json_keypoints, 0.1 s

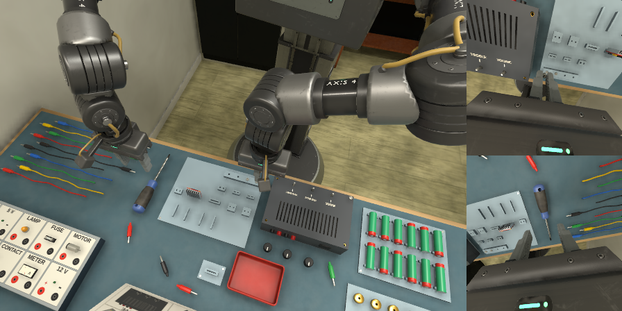R 614 -183 148, 0 0 -100, 20 -98 0, 52. L 474 96 102, 0 0 -100, 20 -98 0, 8. Base. Camera 777 200 719, -45 -28 -85, -50 86 -2
{"right": {"points": [613.4, -182.7, 268.3, 606.5, -147.5, 148.3, 621.0, -217.6, 148.3]}, "left": {"points": [474.4, 96.3, 221.9, 477.0, 82.6, 101.9, 471.4, 109.8, 101.9]}, "base": [0.0, 0.0, 0.000]}

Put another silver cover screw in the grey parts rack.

{"left": {"points": [470.2, 65.5, 221.7, 472.5, 53.0, 101.7, 467.4, 77.8, 101.7]}}
